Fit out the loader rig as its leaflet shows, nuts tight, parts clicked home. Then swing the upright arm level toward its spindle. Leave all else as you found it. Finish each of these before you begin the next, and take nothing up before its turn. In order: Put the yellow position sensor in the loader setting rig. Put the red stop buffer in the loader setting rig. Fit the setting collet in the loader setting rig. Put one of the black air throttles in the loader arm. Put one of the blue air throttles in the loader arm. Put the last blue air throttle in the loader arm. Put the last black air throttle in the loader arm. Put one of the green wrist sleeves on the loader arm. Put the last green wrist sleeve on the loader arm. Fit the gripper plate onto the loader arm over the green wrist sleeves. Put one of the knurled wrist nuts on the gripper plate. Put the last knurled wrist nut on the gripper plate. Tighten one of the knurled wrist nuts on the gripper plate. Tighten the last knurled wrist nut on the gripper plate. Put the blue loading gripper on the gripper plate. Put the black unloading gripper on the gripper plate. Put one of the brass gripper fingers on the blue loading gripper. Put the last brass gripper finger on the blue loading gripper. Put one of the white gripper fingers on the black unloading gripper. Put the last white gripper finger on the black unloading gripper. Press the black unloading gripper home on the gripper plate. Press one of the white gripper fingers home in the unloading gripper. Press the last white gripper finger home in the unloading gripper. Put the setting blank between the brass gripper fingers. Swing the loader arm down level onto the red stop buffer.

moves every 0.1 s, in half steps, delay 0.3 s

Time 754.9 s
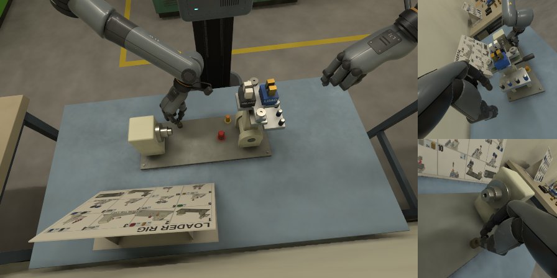C566 R461669345496600497422495438000t517537623i524552624m506544574r487540566e412574382 L572601329501600500593499536019t516478624i526429625m506456575r487460566e615586414

Rm500500497r500500497
Rm500500497r500500497
Ri499494498m500500497r500500497
hold
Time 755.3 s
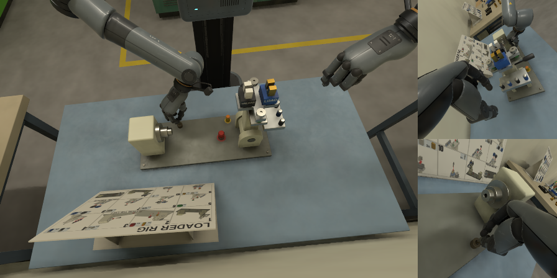C566 R461670345496600497422495438000t516538623i524552624m506544571r487540563e412574382 L572601329501600500593499536019t516478624i526429625m506456575r487460566e615586414

Rt501506498i499493497m500500497r500501497
Rt501508497i499491496m500500497
Rt502510496i499489495m500500497
Rt502512496i499488495m500501498r500501499
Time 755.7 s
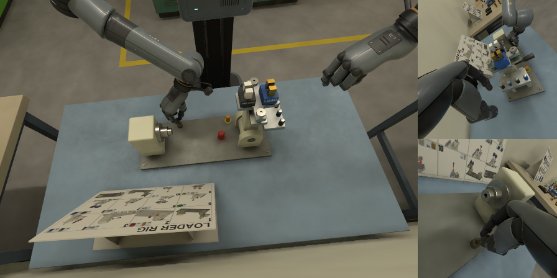C566 R461669345496600497422495438000t516538623i524552624m506544567r487541559e412574382 L572601329501600500593499536019t516478624i526429625m506456575r487460566e615586414

Rt501509497i499490496
Rt501503499i500497499m500500501
Rt500499500i500501500r500499501
Rt500498500i500502500
Rt500498500i500503500
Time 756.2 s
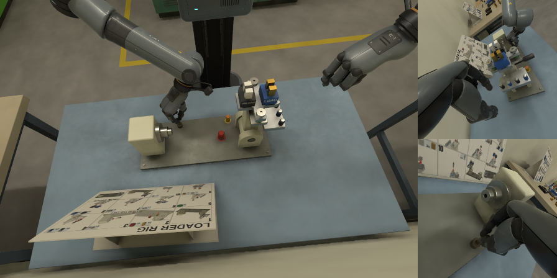C566 R461669345496600497422495438000t516539623i524552624m506545564r487542557e412574382 L572601329501600500593499536019t516478624i526429625m506456575r487460566e615586414

Rt500497500i500503500
Rt500494500i501508500m500499502r500500501
Rt500492501i501513501m500499505r500499505
Ri501510501m500500506r500499506
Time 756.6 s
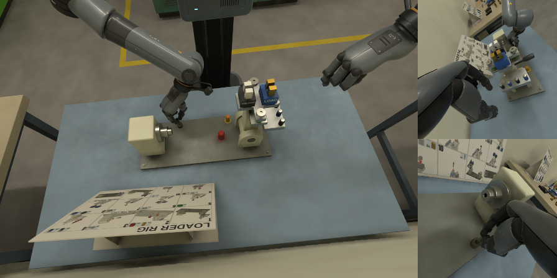C566 R461670345496600497422495438000t516536623i524554624m506544565r487541558e412574382 L572601329501600500593499536019t516478624i526429625m506456575r487460566e615586414

Rm500500506r500499506
Rt500498500m500500505r500500504
hold
hold
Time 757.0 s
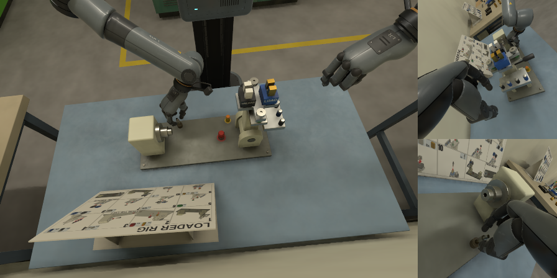C566 R461670345496600497422495438009t516529624i525565625m506544570r487540563e412574382 L572601329501600500593499536019t516478624i526429625m506456575r487460566e615586414

Rr500500501
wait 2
R500494500
R500490500
R499482502
R502478504500502500500
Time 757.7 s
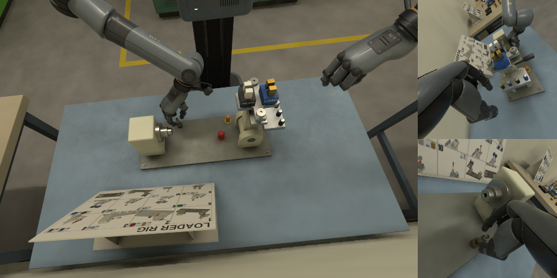C566 R461669345496600497422495438010t516528623i525566625m506543574r487540567e412573383 L572601329501600500593499536019t516478624i526429625m506456575r487460566e615586414

R510480503502512501500
R515486506504520498500
R521490508505526496500
R523494509505528496500
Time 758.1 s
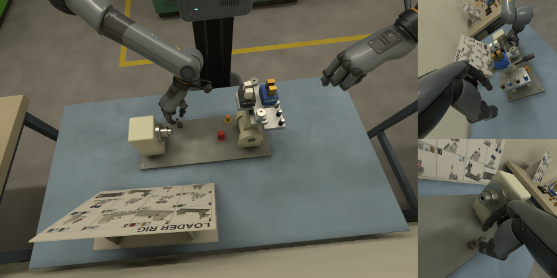C566 R461666345497600497421496438010t516528623i525566625m506543574r487540567e411572384 L572601329501600500593499536019t516478624i526429625m506456575r487460566e615586414

R521496508504524498500
R513498505504516498500
R508498502503508499500
hold
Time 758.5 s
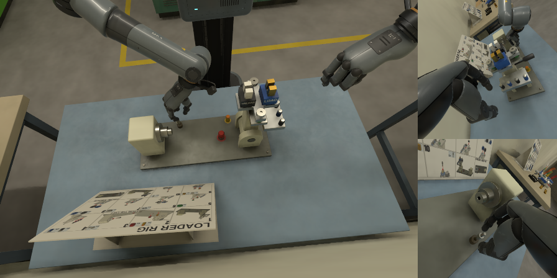C566 R466664347499600501410499456010t516528623i525566625m506543574r487540567e416574380 L572601329501600500593499536019t516478624i526429625m506456575r487460566e615586414

R500500500
hold
hold
hold
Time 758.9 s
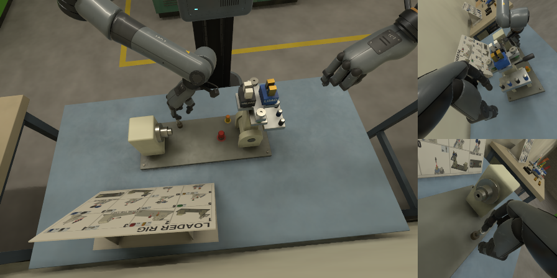C566 R468663348499600502408500461010t516528623i525566625m506543574r487540567e417574380 L572601329501600500593499536019t516478624i526429625m506456575r487460566e615586414

hold
hold
hold
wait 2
Rt500498500i500502500m500500501
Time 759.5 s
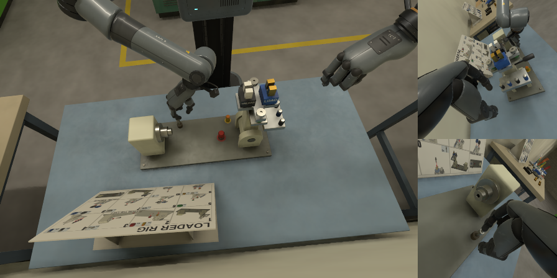C566 R468663348499600502408500461010t516528623i525566625m506543574r487540567e417574380 L572601329501600500593499536019t516478624i526429625m506456575r487460566e615586414

Rt500490502i501512502m500501512
Rt500476502i502526502m500511532
R500502500t500467499i503530499m500540545
Rt501470496i503526496m500560535
Rm500544516
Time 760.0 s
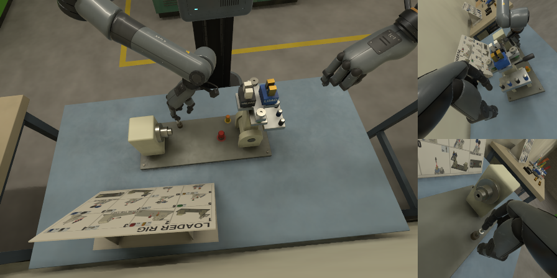C566 R468663348499600502408500461028t516517625i526579627m506544590r487540567e417574380 L572601329501600500593499536019t516478624i526429625m506456575r487460566e615586414

Rm500525501
Ri500503500m500511500
Rt500499500m500507500
hold
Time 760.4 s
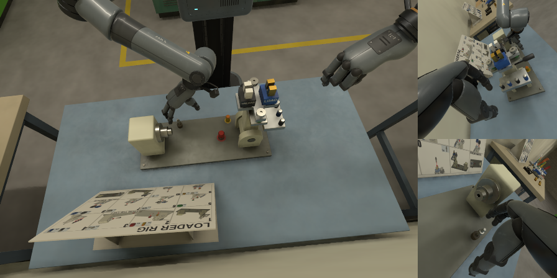C566 R468664348499600502408500461096t517488622i529605623m506600625r487540567e417574379 L572601329501600500593499536019t516478624i526429625m506456575r487460566e615586414

hold
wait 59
R498498499t500512502i499490501m500494500
R497498498t500518502i499485501m500489500
R495500497t500516501i499486501m500488500
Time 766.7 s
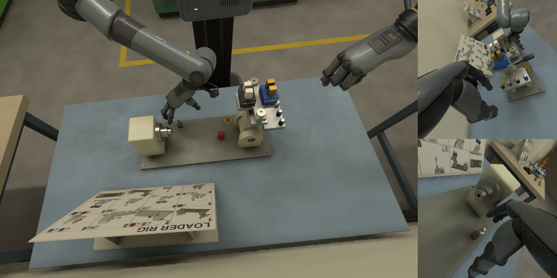C566 R468664348499600502408500461096t517487622i529606623m506607625r487540567e417574380 L572601329501600500593499536019t516478624i526429625m506456575r487460566e615586414

R493502496t500511500i499488500m500488500
R490502497t500511500i499488500m500488500
R490500497t500514500i499489500m500488500
R491500495498500499500t500514500i499488500m500488500
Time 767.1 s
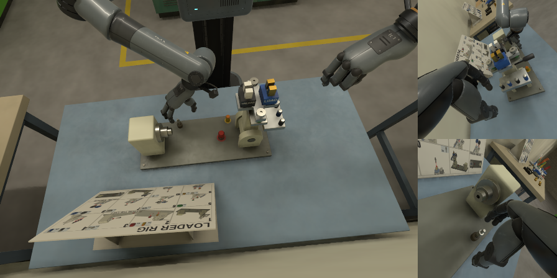C566 R467664347499600502408500461069t517505624i527589625m506594625r487540567e416574380 L572601329501600500593499536019t516478624i526429625m506456575r487460566e615586414

R490502494t500510500i499489500m500488500
R489504496t500501500i500495500m500488500
R490504497t500502500i500497500m500495500
R491504495t500499500m500500499
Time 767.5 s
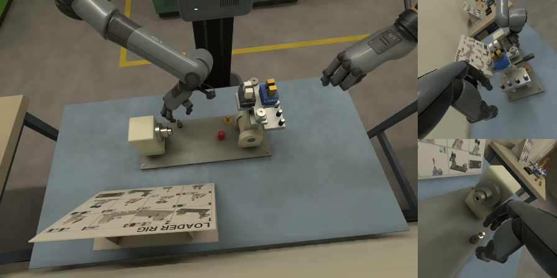C566 R464664346500600502408500461038t517521624i526573625m506578625r487540567e415574381 L572601329501600500593499536019t516478624i526429625m506456575r487460566e615586414

R493506496t500505499i500496499m500499499r500500499
R493508496t500502500i500499500m500497500r500501500
R494508499t500504499i500498500m500498500
R496510500t500510498i500496499m500496499r500500498
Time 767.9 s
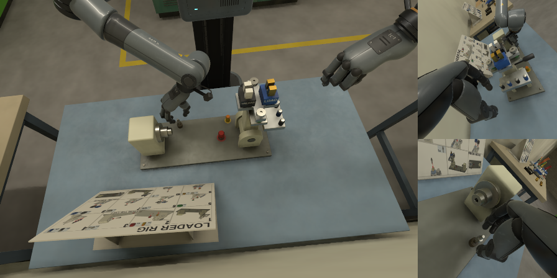C566 R463665345500600502408500460033t517522624i526570625m506573624r487540566e414574381 L572601329501600500593499536019t516478624i526429625m506456575r487460566e615586414

R500510500t500499500i500501500m500499500r500499500
R500512500m500500501
R500512500
R500512500
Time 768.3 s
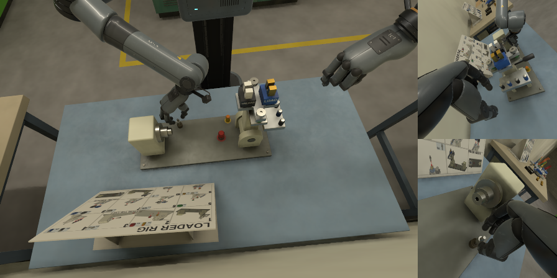C566 R462667345500600502408500461022t517529622i525567624m506569624r487540565e414575381 L572601329501600500593499536019t516478624i526429625m506456575r487460566e615586414

R500510500r500501501
R500510500
R500510500
R500512500
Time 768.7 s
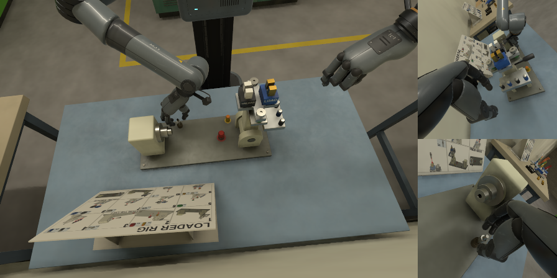C566 R462670344500600502408500461030t517523623i526570625m506570625r487540566e414577380 L572601329501600500593499536019t516478624i526429625m506456575r487460566e615586414

R500510500
R500508500
hold
hold
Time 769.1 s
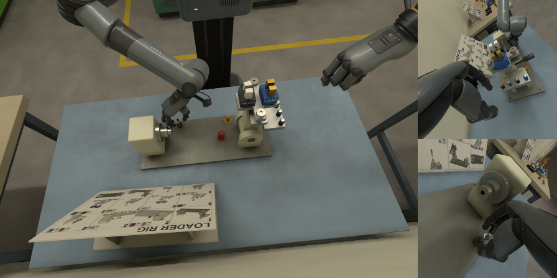C566 R462672344500600502408500460030t517523623i526570625m506570625r487541567e415578380 L572601329501600500593499536019t516478624i526429625m506456575r487460566e615586414

hold
Rt500504500i500496500m500495500
Rt500505500i500495500
Ri500495500m500494500
R500500500t500504500i500495500m500494500
Rt500503500i500495500m500494500
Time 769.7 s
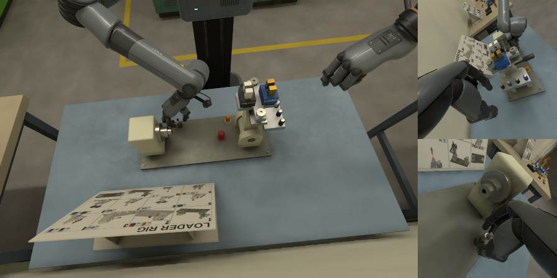C566 R462673344500600502408500461026t517525623i525568625m506568625r487541567e415578379 L572601329501600500593499536019t516478624i526429625m506456575r487460566e615586414

Rt500503500i500495500m500494500
Rt500504500i500495500m500494500
Rt500504500i500495500m500494500
Rt500504500i499495500m500494500
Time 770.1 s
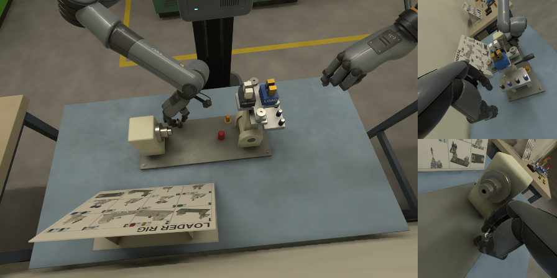C566 R462673344500600502408500461015t517530623i525562625m506560625r487541567e415578379 L572601329501600500593499536019t516478624i526429625m506456575r487460566e615586414

Rt500499500m500499499
Rt500506498i500497499m500497498r500500499
Rt501513495i500495497m500494496r500500497
Rt501517494i499493496m500493496
